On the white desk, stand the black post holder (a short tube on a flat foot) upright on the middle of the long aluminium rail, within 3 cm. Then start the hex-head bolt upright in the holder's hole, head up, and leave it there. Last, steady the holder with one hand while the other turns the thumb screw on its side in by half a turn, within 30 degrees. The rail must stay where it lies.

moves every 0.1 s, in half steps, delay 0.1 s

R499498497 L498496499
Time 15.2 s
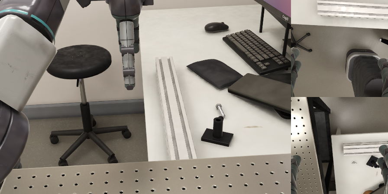C529 R489571411500600500497500600126t500425646i512574647m488574647e448555335 L481570544500600500504500400126t500575645i512426647m488426647e407554585

hold
hold
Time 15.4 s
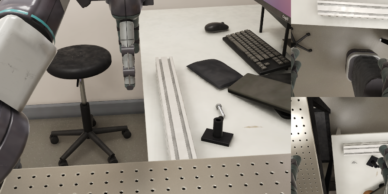C529 R489571411500600500497500600126t500425646i512574647m488574647e448555335 L481570544500600500504500400126t500575645i512426647m488426647e407554585

R496498499 L497498497
hold
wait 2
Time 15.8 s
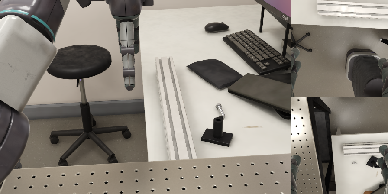C529 R489571411500600500497500600126t500425646i512574647m488574647e448555335 L481570544500600500504500400126t500575645i512426647m488426647e407554585

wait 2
L500498494500498500500t500499500i500501500m500501500
L515510476500492500500t500494500i500506500m500506500e527502490
L531526454500484500500t500488500i500512500m500512500e544504484
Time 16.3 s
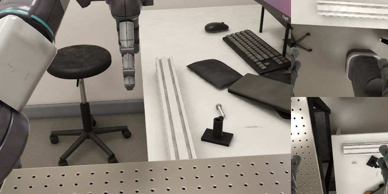C529 R489571411500600500497500600126t500425646i512574647m488574647e448555335 L482571543500600500505500400126t500575646i512427647m488427647e409554584

L547544432500474500500t500488500i500512500m500512500e554494472
L556550418501470498500t500490500i500511500m500511500
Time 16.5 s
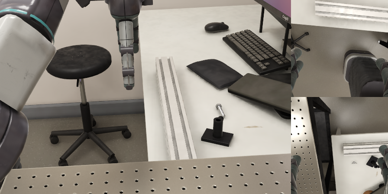C529 R489571411500600500497500600126t500425646i512574647m488574647e448555335 L486574538499600500511500401115t500567646i512435647m488435647e414554582

L561554411501468498500t500493500i500511500m500511500
L561554411500466500500t500495500i500511500m500511500
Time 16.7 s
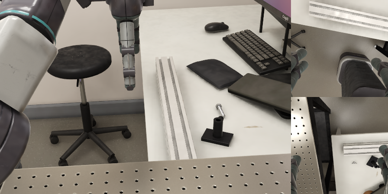C529 R489571411500600500497500600126t500425646i512574647m488574647e448555335 L492580529500600500523500403103t500561646i512441647m488441647e420552578

L560554415500466500500t500495500i500511500m500511500
L560556413499466497500t500494499i500511498m500511498e569492442
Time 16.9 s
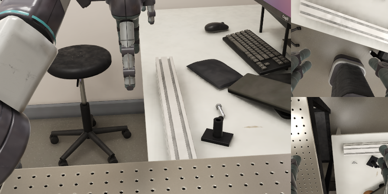C529 R489571411500600500497500600126t500425646i512574647m488574647e448555335 L499586520499600500535501406093t500558646i512448647m488448647e427551572

L560556413499468497500t500493500i500511494m500511494e569494435
R498496499 L562554414499468497500t500492500i500507496m500507496
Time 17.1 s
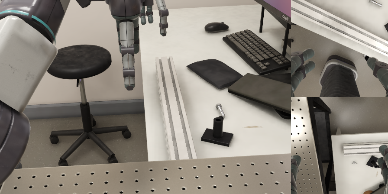C529 R489571411500600500497500600126t500425646i512574647m488574647e448555335 L505592511499600500546501411083t500554646i512454646m488454646e434550566

L562554416501468498500t500491499i500505494m500505494
L563556412501466498500t500491495
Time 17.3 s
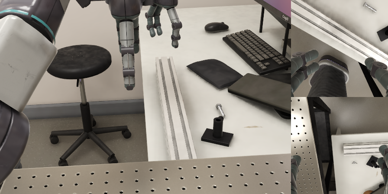C529 R489571411500600500497500600126t500425646i512574647m488574647e448555335 L512598502499600500555501417073t500550646i512459642m488459642e440550559

L560554413499466497500t500491492
L560556413499466497500t500495501i500505498m500505498
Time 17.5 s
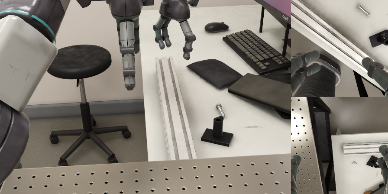C529 R489571411500600500497500600126t500425646i512574647m488574647e448555335 L518604493499600501565501424065t500544643i512461640m488461640e447552551

L562554416499468497500t500500499i500500499m500500499e562526403
L562556414498468499500t500497500i500502500m500502500
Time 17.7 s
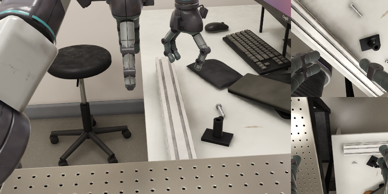C529 R489571411500600500497500600126t500425646i512574647m488574647e448555335 L525610484499600500574501432060t500541642i512463639m488463639e453554541

L558552419501468498500t500490497i500505500m500505500
L554550424501470498500t500498497i500499500m500499500
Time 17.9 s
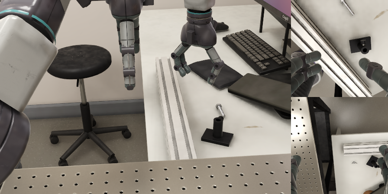C529 R489571411500600500497500600126t500425646i512574647m488574647e448555335 L531616475499600500581501441059t500539641i512463639m488463639e458558531

L547544432499474497500t500502497i500498500m500498500
L538542446499478497500
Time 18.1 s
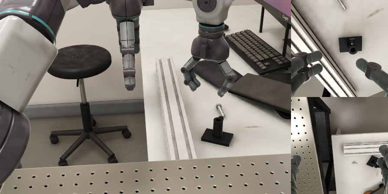C529 R489571411500600500497500600126t500425646i512574647m488574647e448555335 L537622467499600500587501450053t500535640i512465639m488465639e461563521

L521540469
L509538486501494498500
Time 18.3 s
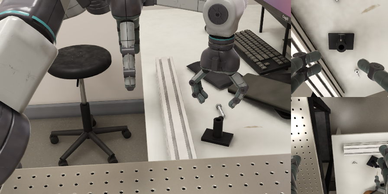C529 R489571411500600500497500600126t500425646i512574647m488574647e448555335 L541626462499600500590501456059t500539638i512463639m488463639e463566515

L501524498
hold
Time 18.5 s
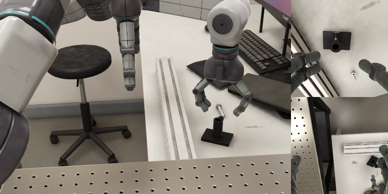C529 R489571411500600500497500600126t500425646i512574647m488574647e448555335 L542630461499600501591501458060t500540638i512462639m488462639e463568514

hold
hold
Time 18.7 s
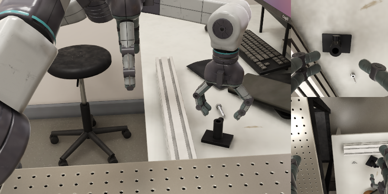C529 R489571411500600500497500600126t500425646i512574647m488574647e448554335 L542631461500600501591501458060t500540638i512462639m488462639e463568515

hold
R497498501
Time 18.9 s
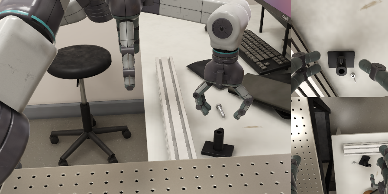C529 R489571411500600500497500600126t500425646i512574647m488574647e448555335 L542631461500600501591500458060t500540638i512462639m488462639e463568515

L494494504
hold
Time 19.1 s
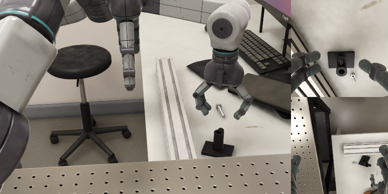C529 R489571411500600500497500600126t500425646i512574647m488574647e448555335 L542631461500600501591500458060t500540638i512462639m488462639e463568515

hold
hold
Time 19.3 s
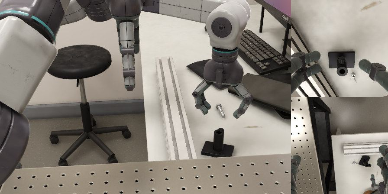C529 R489571411500600500497500600126t500425646i512574647m488574647e448555335 L541630462500600500591500458060t500540638i512462639m488462639e463568515

L494506487t500498499i500501498m500501498
L490516473t500494494i500507492m500507492
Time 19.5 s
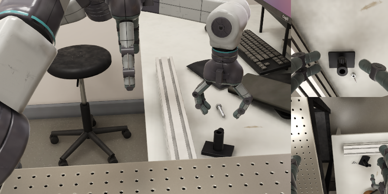C529 R489571411500600500497500600126t500425646i512574647m488574647e448555335 L541631461500600500591500458060t500539638i512463638m488463638e463568515

L486522461t500488492i500512492m500512492
L487522464498498499500i500511494m500511494
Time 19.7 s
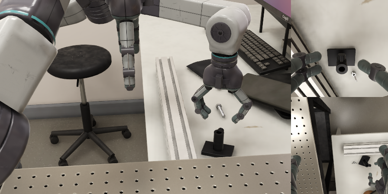C529 R489571411500600500497500600126t500425646i512574647m488574647e448555335 L540633458500600501591501458052t500536635i512467634m488467634e463569514

L488526468t500493496i500508498m500508498
L490528480i500504500m500504500
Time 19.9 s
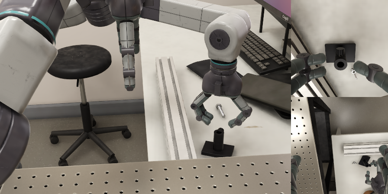C529 R489571411500600500497500600126t500425646i512574647m488574647e448555335 L539636453500600500591500458037t500528630i512474631m488474631e464571511

L494526492t500497500
L496522499t500500502
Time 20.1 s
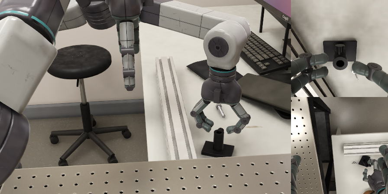C529 R489571411500600500497500600126t500425646i512574647m488574647e448555335 L539639452500600500591500458034t500527629i512476631m488476631e464572510

L496518501t500497501i500501500m500501500
L496514501t500498500
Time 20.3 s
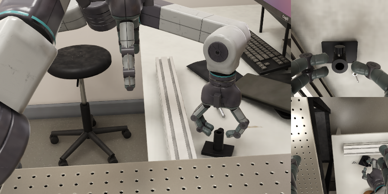C529 R489571411500600500497500600126t500425646i512574647m488574647e448555335 L539642452500600500591500458033t500526630i512476631m488476631e464573510

hold
hold
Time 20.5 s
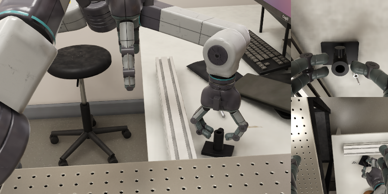C529 R489571411500600500497500600126t500425646i512574647m488574647e448555335 L539643452500600500591500458031t500525630i512477631m488477631e464574510

hold
Lt500498500i500503500m500503500
Lt500496500i500505500m500505500
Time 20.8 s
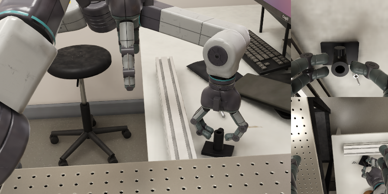C529 R489571411500600500497500600126t500425646i512574647m488574647e448555335 L539643451500600500591500458030t500524630i512477631m488477631e464574510

Lt500496500i500505500m500505500
Lt500496500i500505500m500505500
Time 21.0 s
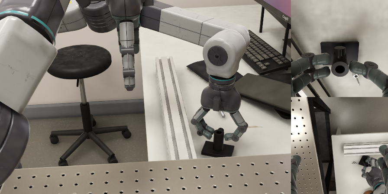C529 R489571411500600500497500600126t500425646i512574647m488574647e448555335 L539643451500600500591500458024t500522630i512480631m488480631e464574510

Lt500502500i500505500m500505500
Li500505500m500505500
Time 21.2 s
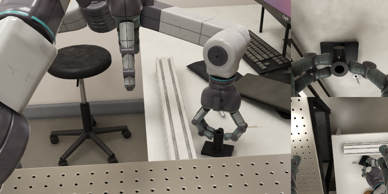C529 R489571411500600500497500600126t500425646i512574647m488574647e448555335 L539643451500600500591500458020t500521630i512483631m488483631e464574510

Li500505500m500505500
Li500506500m500506500
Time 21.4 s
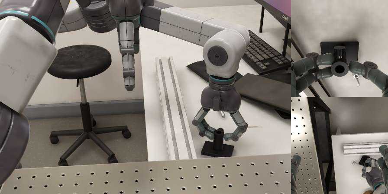C529 R489571411500600500497500600126t500425646i512574647m488574647e448555335 L539643451500600500591500458020t500523630i512485631m488486631e464574510

Li500506500m500506500
Lt500497499i500501499m500501499
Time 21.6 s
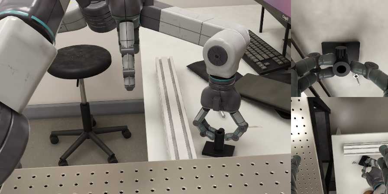C529 R489571411500600500497500600126t500425646i512574647m488574647e448555335 L539643451500600500591500458019t500524630i512488631m488488631e464574510

Lt500493498i500501498m500501498
Lt500490496i500503497m500503497
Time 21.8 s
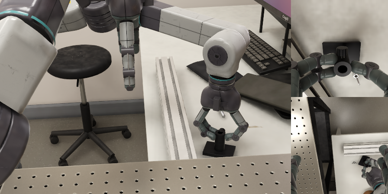C529 R489571411500600500497500600126t500425646i512574647m488574647e448555335 L539643451500600500591500458018t500523630i512488631m488488631e464574510

Lt500489495i500506496m500506496
Lt500491496
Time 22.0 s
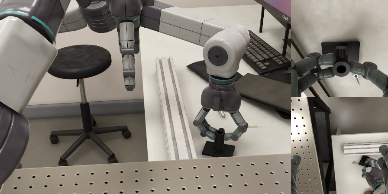C529 R489571411500600500497500600126t500425646i512574647m488574647e448555335 L539643451500600500591500458017t500521630i512487631m488487631e464574510

L497490503t500491496i500508496m500508496
L497458501
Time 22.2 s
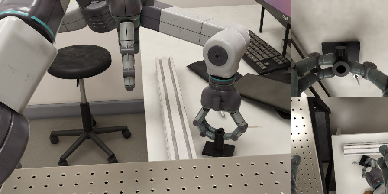C529 R489571411500600500497500600126t500425646i512574647m488574647e448555335 L539643452500600500591500458017t500521629i512487631m488487631e464574510

L497420503500498500500
L490390509501488498500
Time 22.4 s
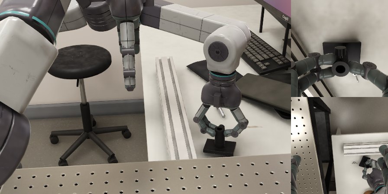C529 R489571411500600500497500600126t500425646i512574647m488574647e448555335 L539636451500600500591500459016t500521629i512487631m488487631e464571510

L484386520501474498500
L478422533500454500500e488458523
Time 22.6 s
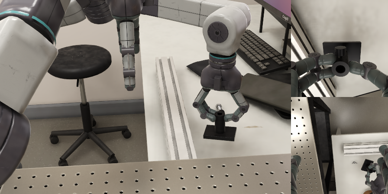C529 R489571411500600500497500600126t500425646i512574647m488574647e448554335 L538624453501600500594500466016t500521629i512487631m488487631e462565512

L472468543499438502500
L468496550499428502500
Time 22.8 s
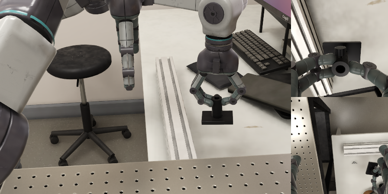C529 R489571411500600500497500600126t500425646i512574647m488574647e448554335 L535620457500600500599500487016t500521629i512487631m488487631e461560517

L468496550500426500500
L468494550500426500500
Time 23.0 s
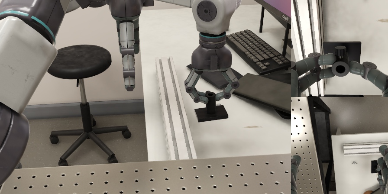C529 R489571411500600500497500600126t500425646i512574647m488574647e448555335 L532620462500600500599500514016t500521629i512487631m488487631e459558524

L466494547500428500500
L466496547500426500500
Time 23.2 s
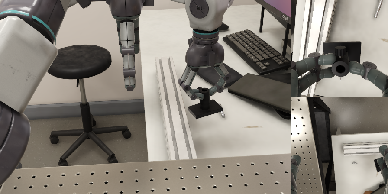C529 R489571411500600500497500600126t500425646i512574647m488574647e448555335 L529620467500600500593500538016t500521629i512487631m488487631e457555529

L466496547500424500500e481480542
L468496548499426502500e479484541
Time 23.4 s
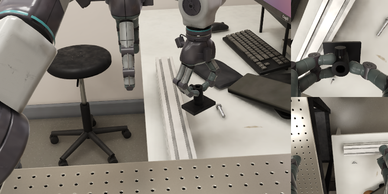C529 R489571411500600500497500600126t500425646i512574647m488574647e447554335 L526620472501600500579499562016t500521629i512487631m488487631e455553535

L468494548499428502500e478484537
L468500548499428502500e482502545
